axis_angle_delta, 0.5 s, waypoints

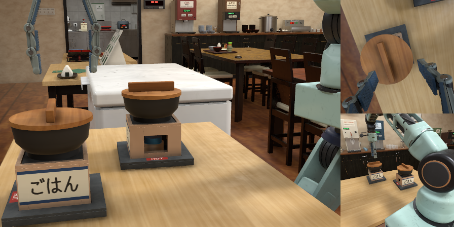R 657 -46 261, 0 0 -100, -99 17 0, 82. Base. Camera 773 691 332, -38 -90 -22, -92 39 -1

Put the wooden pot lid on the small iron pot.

position: -5.9 1.4 2.5; rotation: 0.24 0.80 0.55 0.6; gripper: 10.0
base: 0.0 0.0 0.0
